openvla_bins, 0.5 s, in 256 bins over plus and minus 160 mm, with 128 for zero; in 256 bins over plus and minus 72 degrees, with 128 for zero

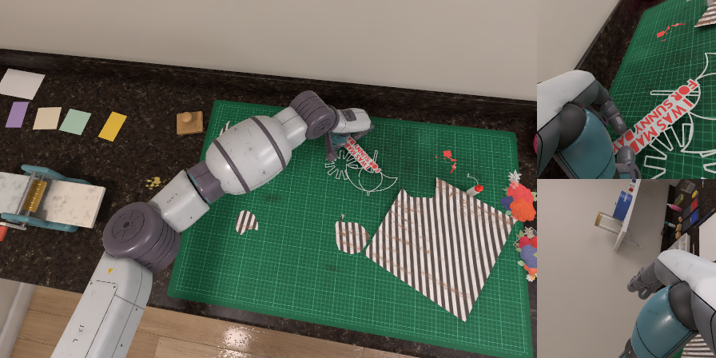R 387 319 338, -16 -97 19, 98 -13 17, 119, tips 21 -13 152, 30 130 154, 6 130 155. L 230 -111 944, 10 30 95, -89 45 -5, 8, tips 25 -39 133, 26 -80 135, 9 -55 79. Camera 896, -7 -32 -95

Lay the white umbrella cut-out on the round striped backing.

128 128 128 128 128 128 255 128 128 128 128 128 128 128 128 128 90 144 115 128 127 128 0 127 132 131 127 123 130 128 127 127
